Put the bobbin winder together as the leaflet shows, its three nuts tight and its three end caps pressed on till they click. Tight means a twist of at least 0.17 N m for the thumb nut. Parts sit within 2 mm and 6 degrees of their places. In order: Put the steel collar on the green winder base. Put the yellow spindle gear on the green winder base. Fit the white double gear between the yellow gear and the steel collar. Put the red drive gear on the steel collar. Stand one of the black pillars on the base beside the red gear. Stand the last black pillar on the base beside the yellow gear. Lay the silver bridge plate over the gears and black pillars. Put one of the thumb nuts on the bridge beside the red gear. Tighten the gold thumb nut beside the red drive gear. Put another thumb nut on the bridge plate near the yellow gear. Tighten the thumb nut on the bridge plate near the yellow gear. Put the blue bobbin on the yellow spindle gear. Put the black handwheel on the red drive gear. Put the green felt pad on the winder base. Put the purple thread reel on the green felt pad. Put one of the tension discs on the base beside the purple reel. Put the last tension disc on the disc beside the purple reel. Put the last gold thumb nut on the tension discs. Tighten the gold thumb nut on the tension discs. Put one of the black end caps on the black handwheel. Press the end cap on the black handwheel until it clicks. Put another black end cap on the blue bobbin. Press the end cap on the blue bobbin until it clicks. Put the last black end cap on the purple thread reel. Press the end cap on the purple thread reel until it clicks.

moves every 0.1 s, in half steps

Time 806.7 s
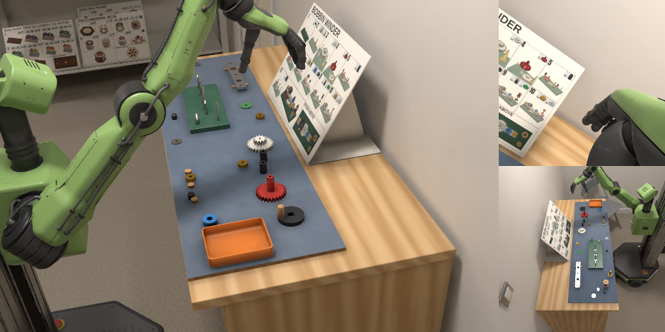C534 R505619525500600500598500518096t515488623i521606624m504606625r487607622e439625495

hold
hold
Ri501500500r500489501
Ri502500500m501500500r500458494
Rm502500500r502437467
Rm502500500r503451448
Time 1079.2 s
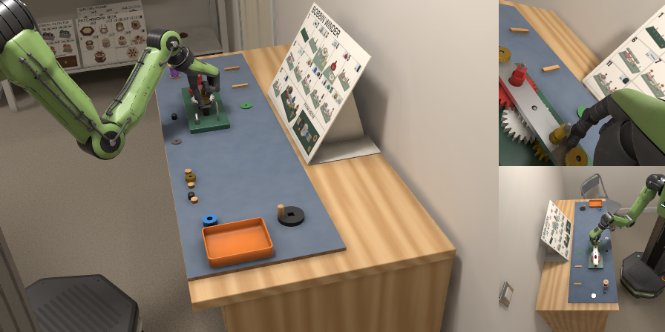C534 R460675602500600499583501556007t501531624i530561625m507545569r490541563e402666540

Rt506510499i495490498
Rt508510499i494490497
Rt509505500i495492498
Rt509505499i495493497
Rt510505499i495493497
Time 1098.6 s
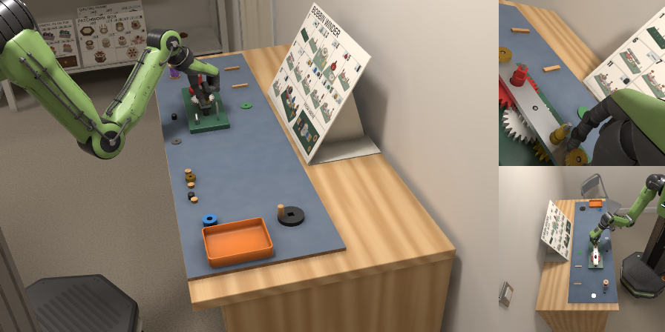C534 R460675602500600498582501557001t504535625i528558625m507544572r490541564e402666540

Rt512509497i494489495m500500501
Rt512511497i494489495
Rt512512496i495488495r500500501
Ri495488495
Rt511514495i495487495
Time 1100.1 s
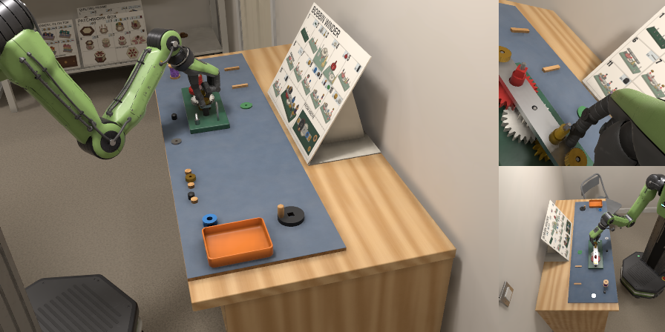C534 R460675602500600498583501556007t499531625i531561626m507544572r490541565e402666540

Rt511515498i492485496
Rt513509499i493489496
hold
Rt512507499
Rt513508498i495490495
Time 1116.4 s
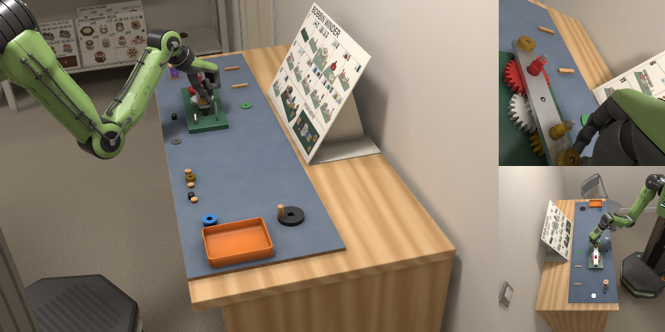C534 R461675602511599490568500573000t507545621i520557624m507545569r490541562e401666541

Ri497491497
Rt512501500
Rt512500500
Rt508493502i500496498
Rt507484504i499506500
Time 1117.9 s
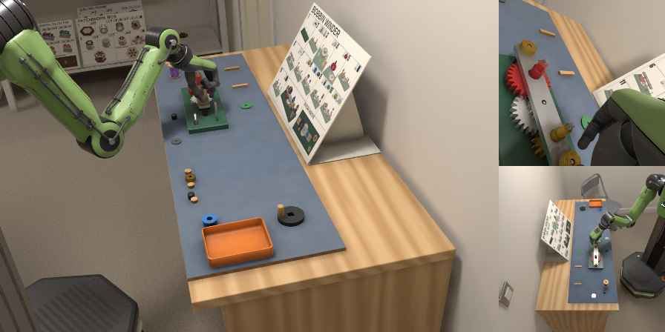C534 R460674603512599490568500573007t510534621i515569625m506543573r490540565e401666542

Rt507486504r500500501
Rt507488503
R500500500t502498500
Rt499503499
Rt498504499
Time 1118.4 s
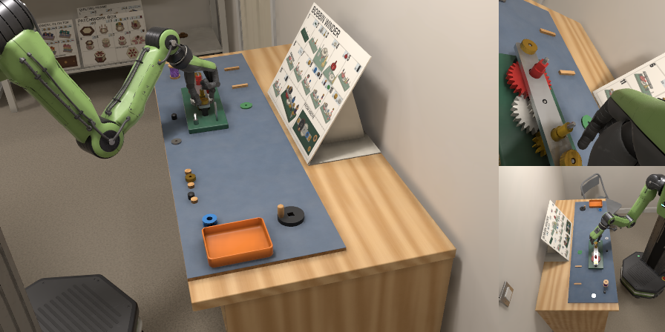C534 R460674602511599490568500573018t516523624i515569625m506543574r490540566e401666542

R500502500t498499500i499503500
R497506499t499498500i500503500
R497508499
Ri500501500
R500502500
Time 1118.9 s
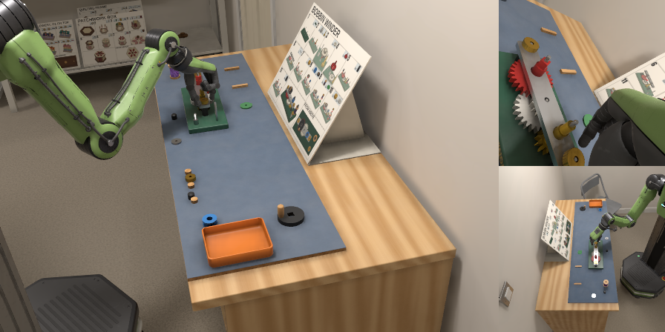C534 R460675602511599490568500573021t515521624i515572625m506543574r490540566e400667541

R500504500
R497508499
R497508499
hold
R500502500
hold
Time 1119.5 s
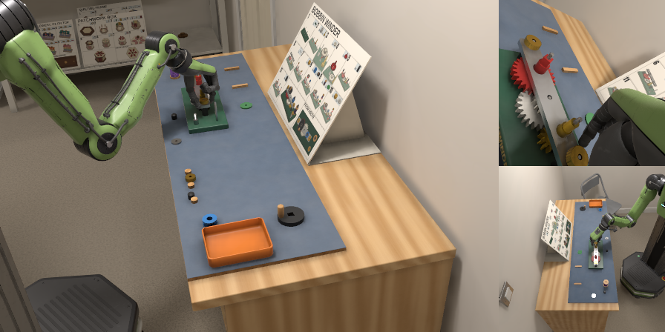C534 R460677602511599490568500574021t515521624i515572625m506543574r490540566e400667540

R500500500498500501500
hold
R500500500500500500500
R500498500
R501494502
R499490503
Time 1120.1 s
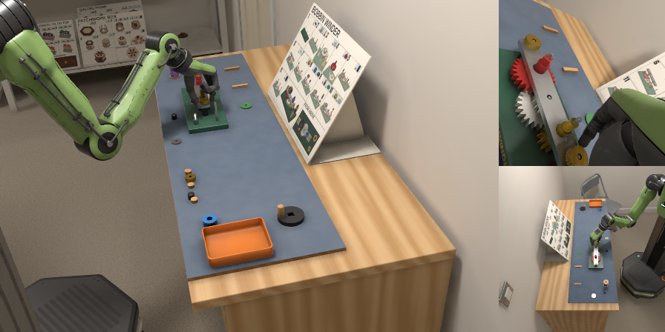C534 R460676602511599489568500574021t515521624i515572625m506543574r490540566e400667541

R499492503
hold
R500500500
hold
Rt500505500i500496500
hold
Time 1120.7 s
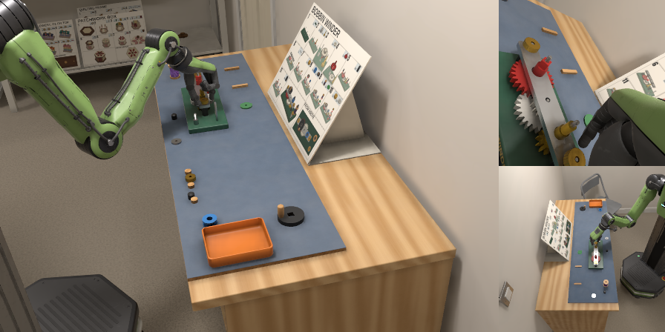C534 R460675602511599489568500574018t515524624i515570625m506543574r490540566e400667541

Rt500505500i500496500
Rt500504500i500496500
Rt500504500i500496500
Rt500499500i500496500
Ri500496500
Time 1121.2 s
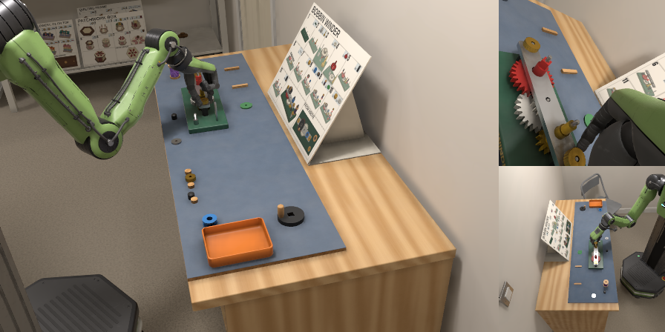C534 R459675602511599489568500574013t515526625i516564625m506543574r490540566e400667541

Ri500496500
Ri500495500
Ri500497500
Rt500506499i500496499
Rt501508499i501494498m500500497r500500497
hold
Rt501508499i501493498m500500497r500500497
Rm500500497r500500497
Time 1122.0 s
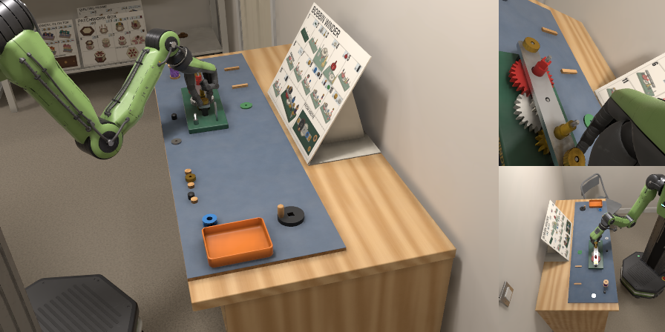C534 R460675602511599489568500574010t515528625i516561626m506544571r490540563e400667541

Ri501492498m500500497
Rm500500497r500500497
Rt500508498m500500497r500501497
Ri501491497m500500497
Rm500500497r500501498
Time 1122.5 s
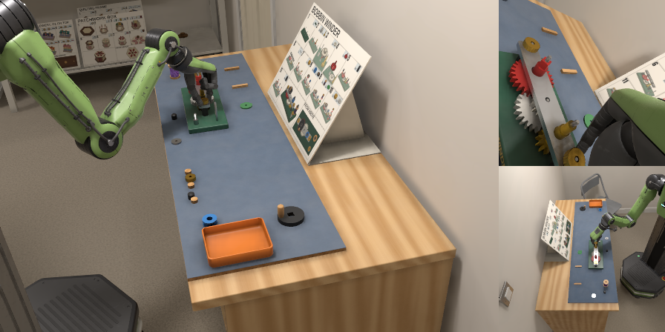C534 R460675602511599489568500574010t515528625i515561625m506544565r490541558e400667541

Rt501509498r500501498
Rm500501498
Rr500501499
Ri501490497r500501499
Rt501510497m500500499
Ri502490497
Ri502489497
hold
Rt502511497
hold
Ri502488496
Rt501512497
hold
Rt501516496i502484495
Rt501506498i501494498m500500501r500500501
Rt500495500i500505500m500500502r500499502
Rt498495500i502505500m500500503r500499503
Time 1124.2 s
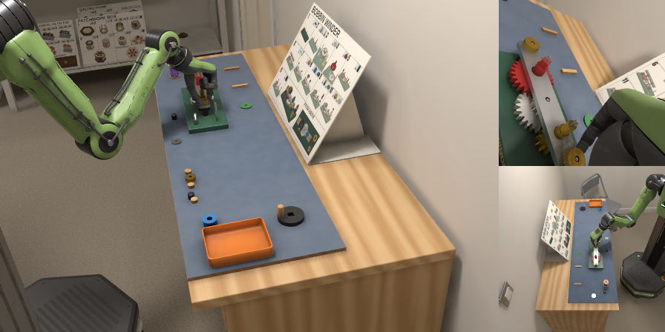C534 R460675602511599489568500574013t515526624i516563625m506545564r490542557e400667541

Rt493498500i507502500m500500503
R498498501t488503500i512497500r500500502
Rt487507500i513494500m500500502
Rt492508500i508489499r500500501
Rt501510500i500484497r500500501
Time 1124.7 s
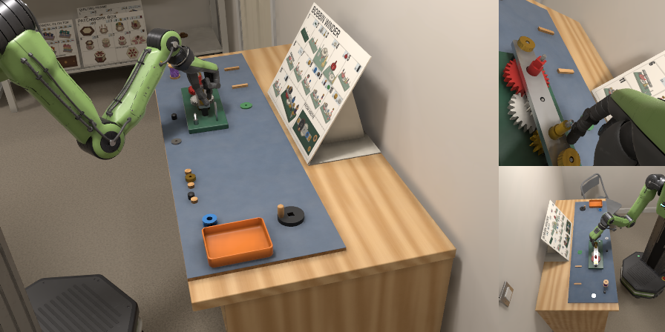C534 R461675602512599490568499573009t500532624i531567627m506545568r490542560e401666541

R486502504t509513499i493479495m500500501
Rt512513498i490476493r500500501
Rt511506499i492479494m500500501
Ri493481494
Rt510504499
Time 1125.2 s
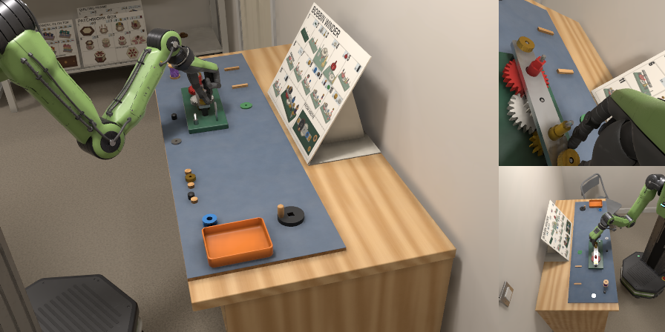C534 R461675602512599490568499573000t506539624i526563627m506545569r490542561e401666541

R486502502t510505498i493482493m500500501r500500501
Rt511505497
Rt512506497i495484493
Rt512506497
Rt513506498
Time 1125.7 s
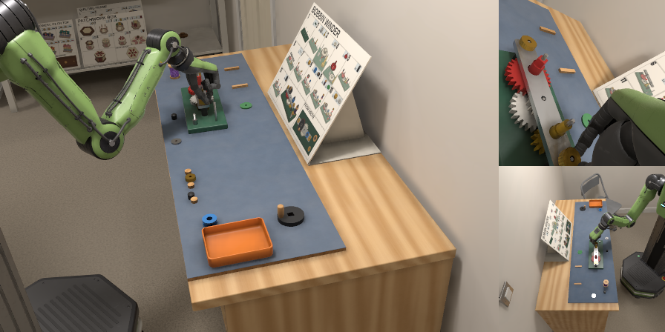C534 R461675602511599489568500574000t507539621i517556624m506545570r490542562e401666541

Ri500489496
Rt510488503i498506501
Rt510485503i498509501
Rt509487502i499509501
Rt502495501i504505501
Rt490501500i510499500
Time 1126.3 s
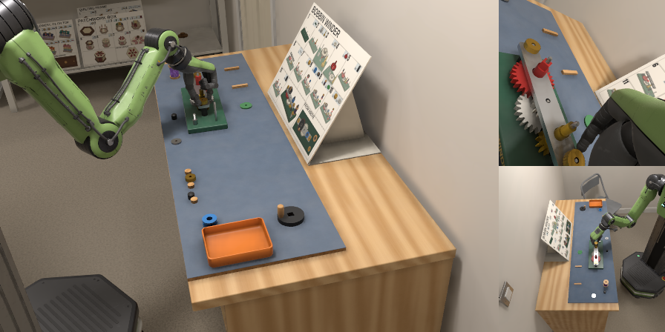C534 R459675603511599489568500574016t515524624i517565626m506545570r490542562e400667542

Rt485505500i513494500
Rt487507500i511492500
Rt497509500i504488498
Rt506512499i496482496
Rt512515498i491478494
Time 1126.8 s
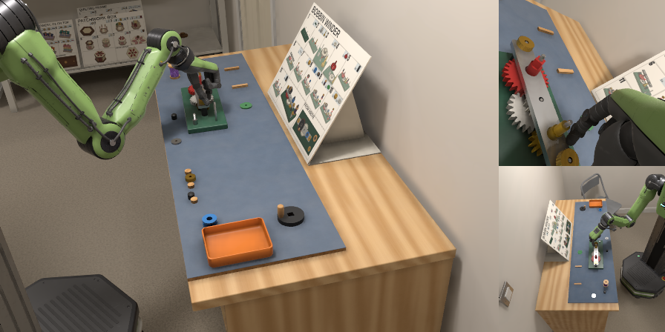C534 R461675602512599490568499573005t502535624i531565627m506545570r490542562e401666541

Rt512508499i491480494
hold
Rt510504499
Ri495484494
Rt510504498i495484493
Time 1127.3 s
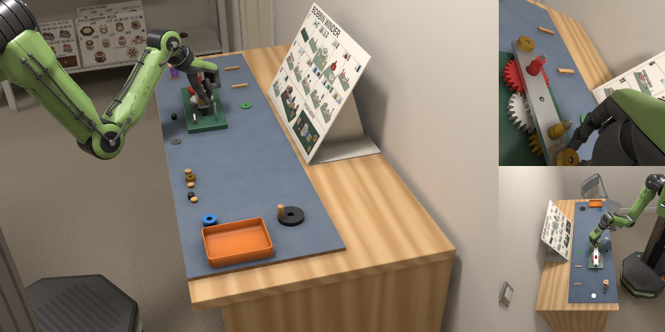C534 R461675602512599490568499573000t507540623i524561627m506545570r490542562e401666541

Rt511505497i495485493
Rt512505497i496486494
hold
R491500504t512505498
R491500504t509504499i501491497
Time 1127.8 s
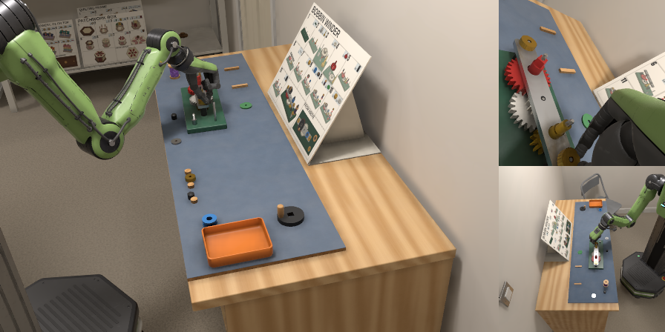C534 R461675602511599489568500574000t507539621i517555624m506545570r490542562e401666541

Rt508497501i499498499
Rt508488503i498508501
R492500502t509485503i499511501
hold
Rt506495501
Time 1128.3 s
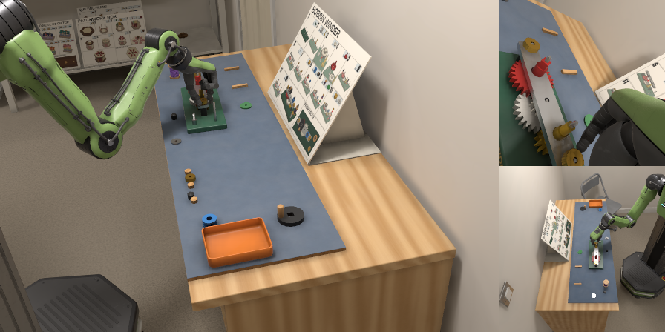C534 R459675602511599489568500574016t515524624i516565625m506545570r490542562e400667541

hold
hold
Rt500501500
Rt500502500i499502500m500499504r500499503
Rt500502500r500498504
hold
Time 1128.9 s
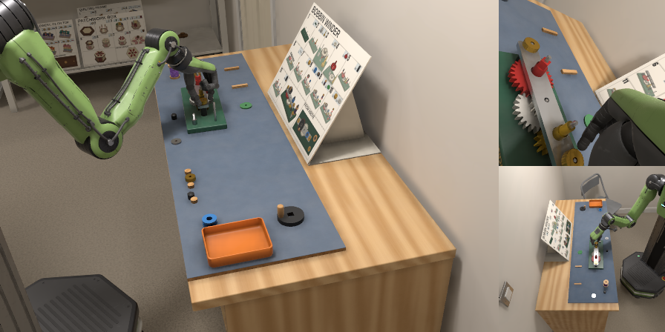C534 R459675602511599489568500574016t515524624i515568625m506544573r490541564e400667541

R500492500501504502500t499500500i500502500m500500502
R500478500505514506500i500501500m500500501
R500460504510518508500
R496444515510516508500
R489444534510508508500
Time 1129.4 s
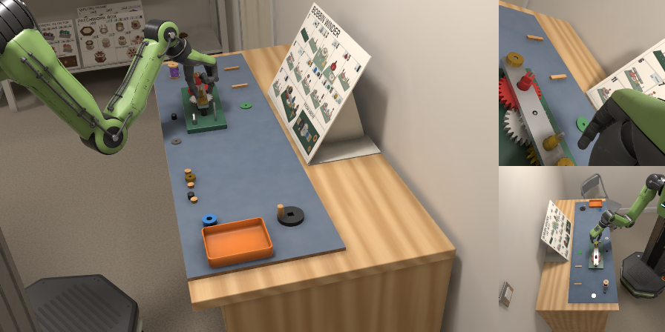C534 R459668604505600494575500566017t515525624i515569625m506544574r490540566e404664545

R481464559510496508500t501500500
R477484579508484507500
R473494590504474505500
R474500582501472502500
R479502565500476500500
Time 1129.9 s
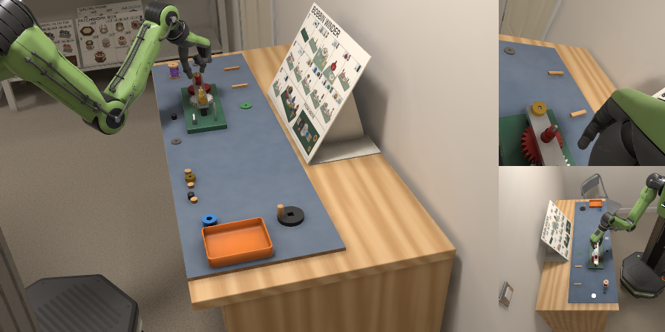C534 R453663623500600500564500576017t515525624i515569625m506544574r490540566e401659561

R484500542502484499500
hold
hold
hold
hold
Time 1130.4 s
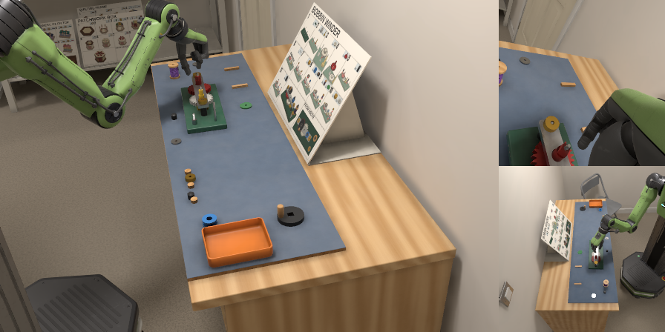C534 R451663628500600500559500581017t515525624i515569625m506544574r490540566e399658565

hold
Rt500499500i500502500
Rt499492501i501510502m499501507
Rt499480502i503522502m498511531
Rt500471500i503529499m499540547
Rt501473498i506521498m500553540
Rt501483497i506514497m502548517
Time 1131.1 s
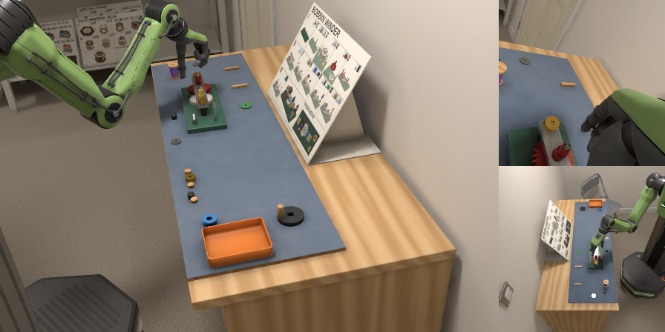C534 R451663628500600500559500581079t515496625i519599626m505579623r490540566e399658565

Rt500492498m502524502
Rm501512499
hold
hold
B500500495
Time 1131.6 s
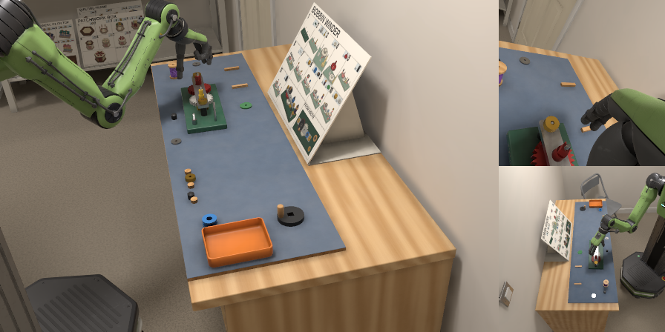C534 R451663628500600500559500581096t515488623i524606624m506606625r490540566e399658565

B500500487
R500500500 B500500476
B500500466
B500500456
R501500497 B500500448
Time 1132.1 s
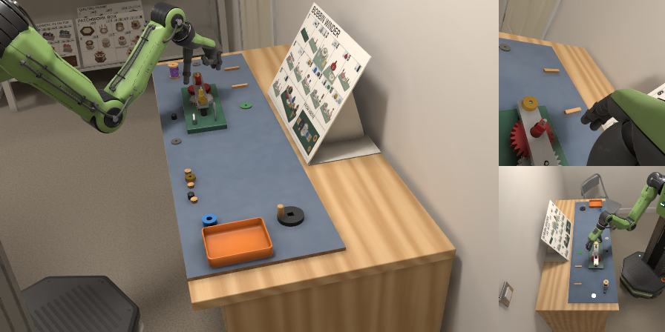C534 R459663616500600500566500575096t515488623i524606624m506607625r490540566e401658558

B500500441
B500500434
B500500428
B500500423
R499500498500500500500 B500500420
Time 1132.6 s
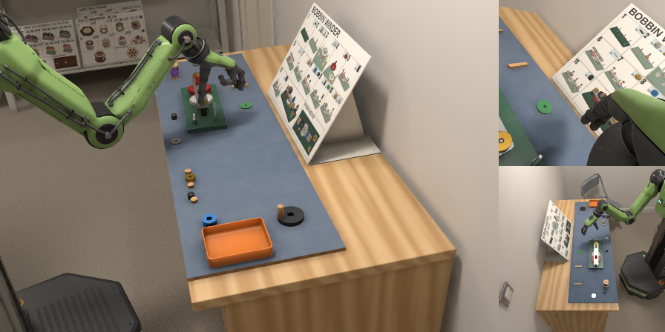C534 R473663581500600500583500556096t515488623i524606624m506607625r490540566e403658539

B500500418
B500500417
B500500417
B500500419
B500500421
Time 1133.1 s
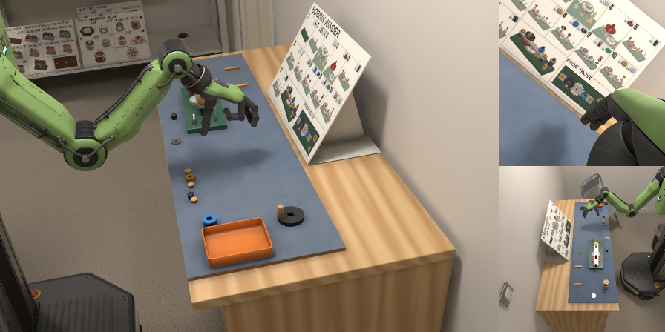C534 R479663536500600500596500529096t515488623i524606624m506607625r490540566e399658517

B500500425
B500500430
B500500437
B500500443
B500500451
